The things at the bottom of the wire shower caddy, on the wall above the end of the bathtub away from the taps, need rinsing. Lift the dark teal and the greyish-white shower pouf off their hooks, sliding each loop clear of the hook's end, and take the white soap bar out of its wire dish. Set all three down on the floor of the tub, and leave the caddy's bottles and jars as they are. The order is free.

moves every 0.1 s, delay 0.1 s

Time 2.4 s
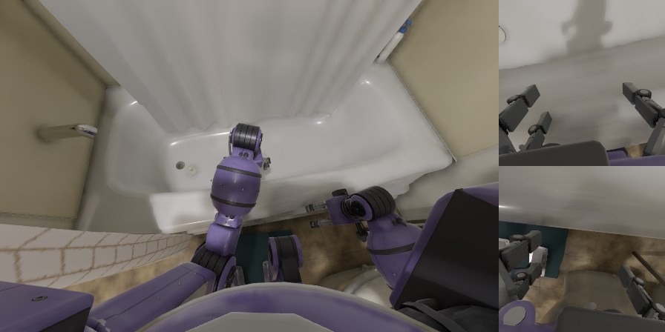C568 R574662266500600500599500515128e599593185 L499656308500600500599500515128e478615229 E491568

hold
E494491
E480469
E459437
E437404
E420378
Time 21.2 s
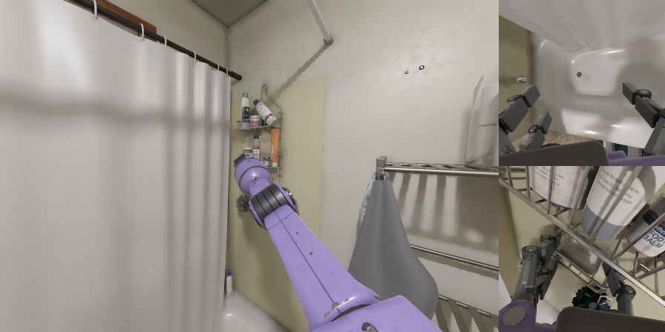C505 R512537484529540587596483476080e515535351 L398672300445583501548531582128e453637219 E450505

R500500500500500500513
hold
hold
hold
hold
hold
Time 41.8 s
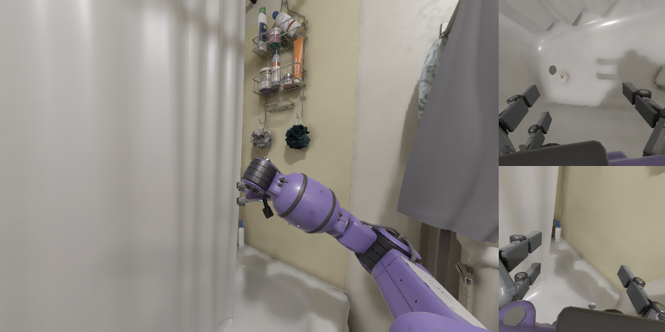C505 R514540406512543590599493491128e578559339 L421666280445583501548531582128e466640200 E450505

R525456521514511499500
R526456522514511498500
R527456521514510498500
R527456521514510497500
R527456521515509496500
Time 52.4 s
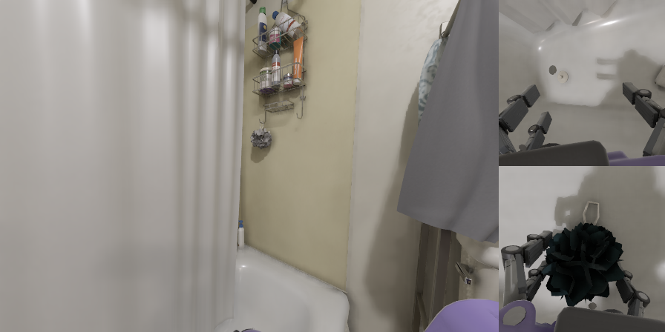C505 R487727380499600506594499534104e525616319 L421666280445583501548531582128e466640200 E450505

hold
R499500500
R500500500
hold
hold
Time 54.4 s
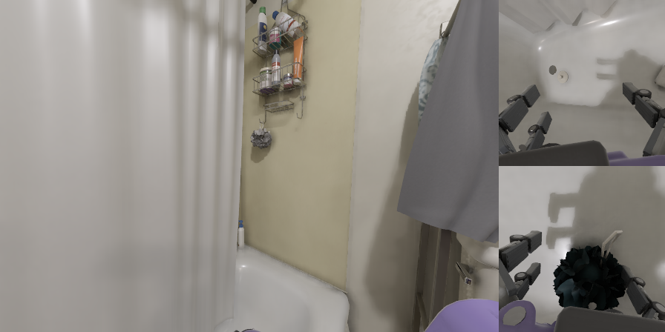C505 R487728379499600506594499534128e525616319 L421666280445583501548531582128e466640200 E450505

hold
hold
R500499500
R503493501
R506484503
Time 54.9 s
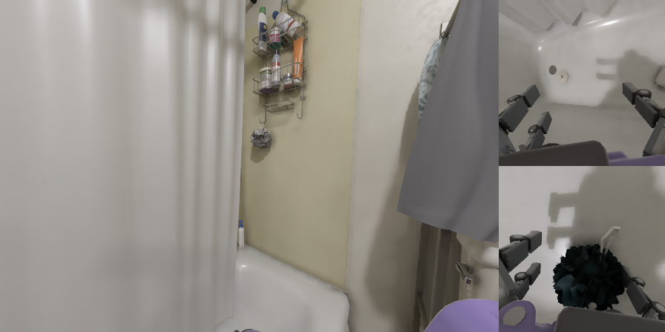C505 R487728379499600506594499534128e525616319 L421666280445583501548531582128e466640200 E450505

R505473502
R502464501
R501456500e537488512
R500452500
R500459499
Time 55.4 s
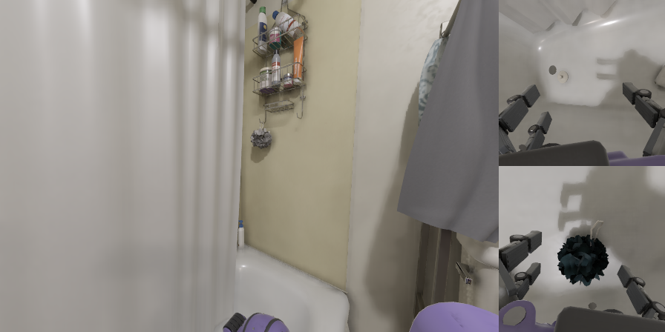C505 R489708380499600507594499534128e544614323 L421665280445583501548531582128e466640200 E450505

R500471499
R500485500
hold
hold
hold
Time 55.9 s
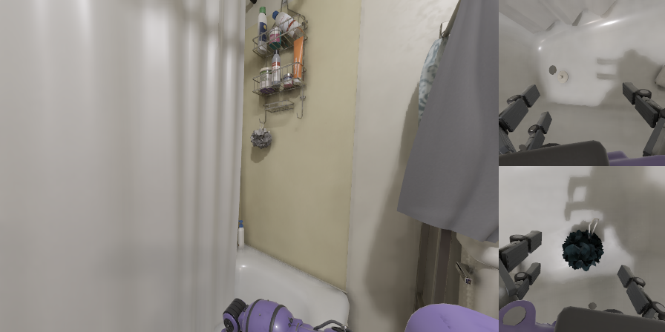C505 R489698380499600506594499534128e552609326 L421665280445583501548531582128e466640200 E450505

R500500500
R500491500
R501475500
R503461500
R502452500
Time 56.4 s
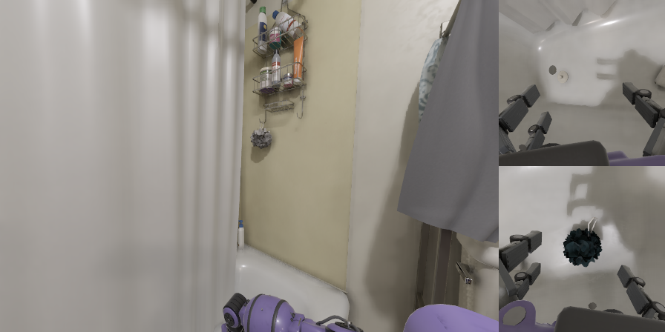C505 R489690380499600506594499534128e554608327 L421665280445583501548531582128e466640200 E450505

R502448501
R503447502500501500500
R504447503502502501500
R504447505503502501500
R504446506504502502500e515474510
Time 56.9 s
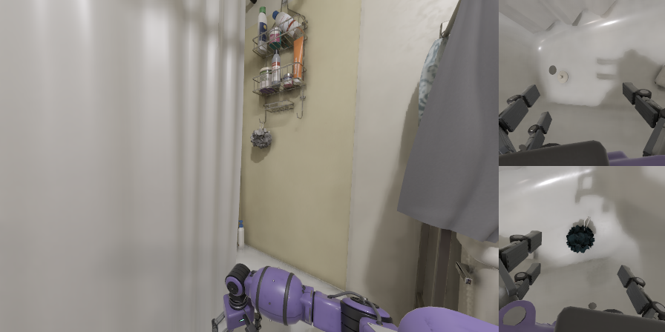C505 R491662381497600509595500532128e564597332 L421665280445583501548531582128e466640200 E450505

R505447508505502502500
R505447509506502502500
R505448511507503503500
R506448513508504504500
R506449514510505504500
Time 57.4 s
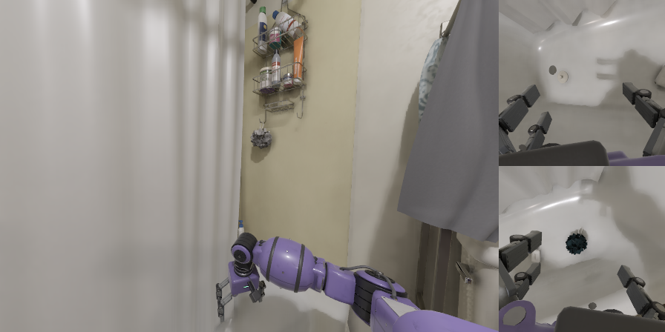C505 R494632386493597521596501528128e573583336 L421665280445583501548531582128e466640200 E450505

R506449515511505504500
R507449516512505504500
R507450518512505505500
R507451518513505505500
R507450518514505505500
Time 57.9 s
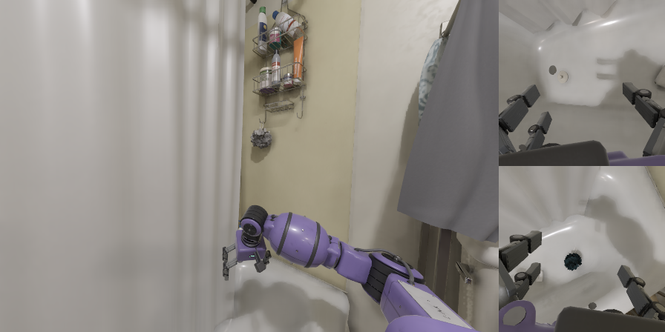C505 R497604395487589543598505519128e579573336 L421665280445583501548531582128e466640200 E450505

R507450518514506505500
R508450519514506505500
R508450519514506505500
R508450519514505506500
R507450520514505506500
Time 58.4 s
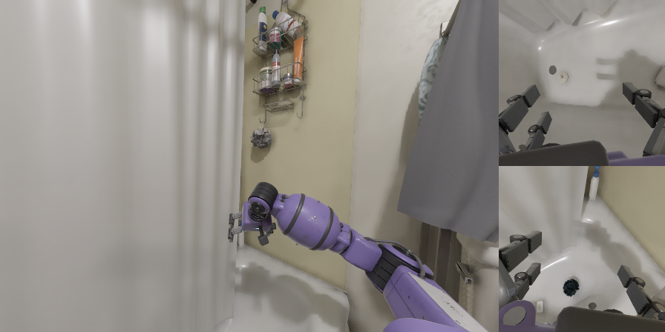C505 R502576405485573566599511511128e582567336 L421665280445583501548531582128e466640200 E450505

R508451522514505506500
R508451523514505506500
R508452524515505506500
R509453524515505507500
R509453525515505507500
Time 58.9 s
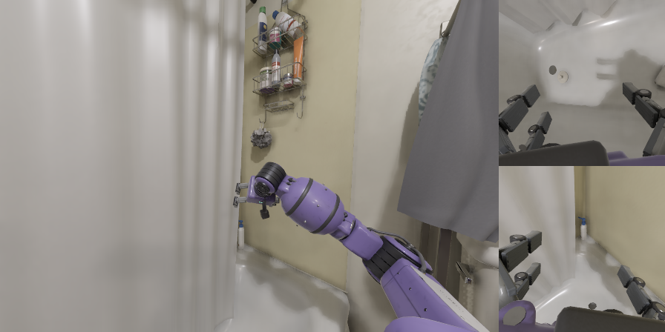C505 R506549417484551584598521506128e582563337 L421665280445583501548531582128e466640200 E450505

R509453526516504507500
R509454527516504507500e497493502
R510456529516504508500e497493502
R509456530516503508500e497493502
R509457530516503507500e495492503
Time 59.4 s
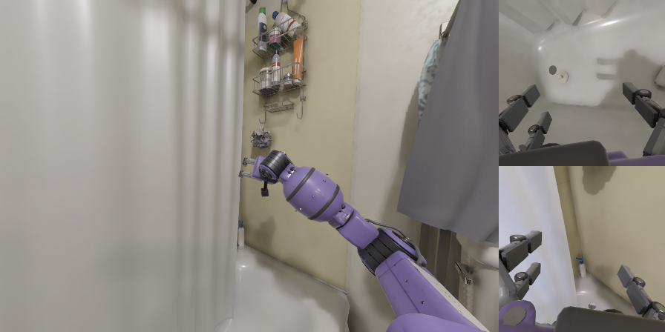C505 R511524432486523596594533505128e580559339 L421666280445583501548531582128e466640200 E450505

R510457531517503508500e493491504
R510457532517503508500
R510459533517503508500
R510460533517502508500
R509465529515501507500
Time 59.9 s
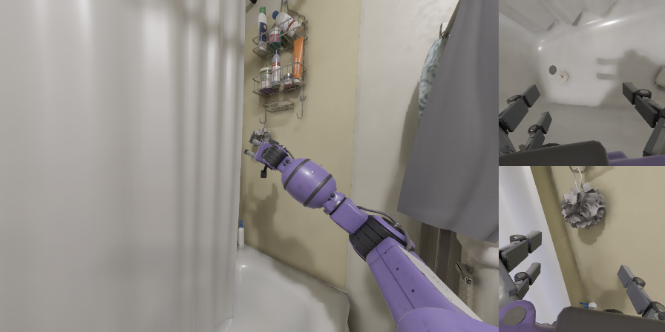C505 R517500450491491599589544512128e575552341 L421665280445583501548531582128e466640200 E450505

R507473523512501506500
R503484514508501504500e490493504
R500494506e497495501
R500499501
hold
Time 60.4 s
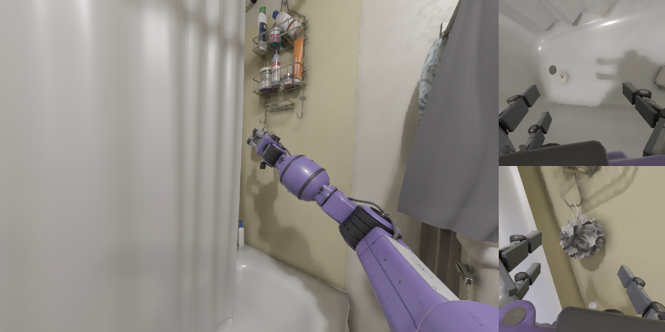C505 R520489459494476597586549517128e570547343 L421665280445583501548531582128e466640200 E450505

hold
hold
hold
Re504493498
Re509483496
Re510478494
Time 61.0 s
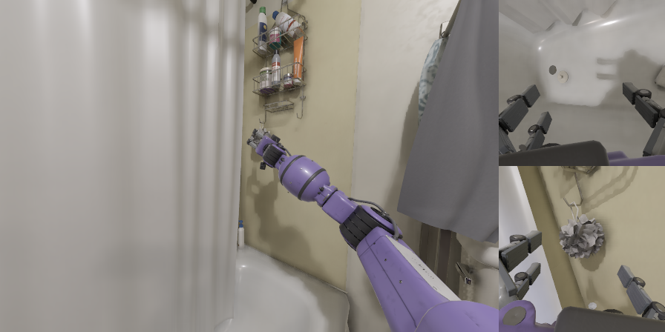C505 R520490459494476597585549517128e571546343 L421666280445583501548531582128e466639200 E450505

Re510476493
Re507477493 Le499498499
Re505479494
Re503483495 L500501499
hold
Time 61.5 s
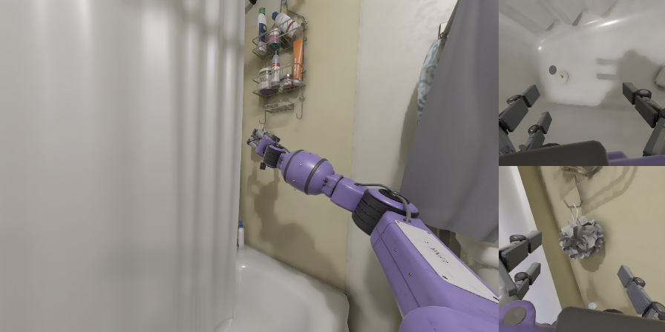C505 R520489459494476597585549517128e575534339 L421665280445583501548531582128e466640200 E450505

Re501490497
hold
R499501501
Re500495498
hold
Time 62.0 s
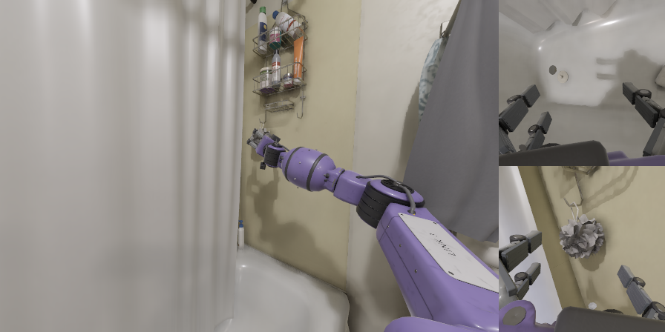C505 R520489459494476597586549517128e576529338 L421665280445583501548531582128e466640200 E450505

R499500502
R499497511
R499495520e480472498
R499493524
R498496526
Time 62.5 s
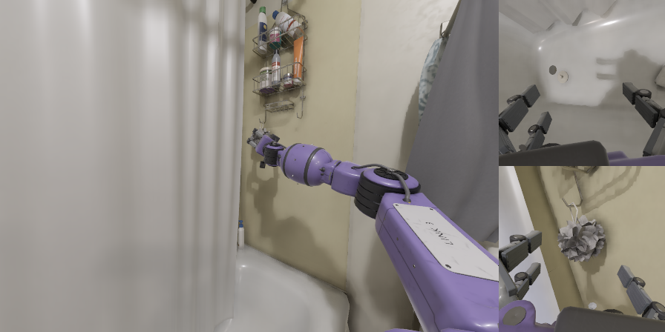C505 R520488463494475597585549517128e571522337 L421665280445583501548531582128e466640200 E450505

R498494526
R498493524
R498495519
R501498515499501500500
R504499514
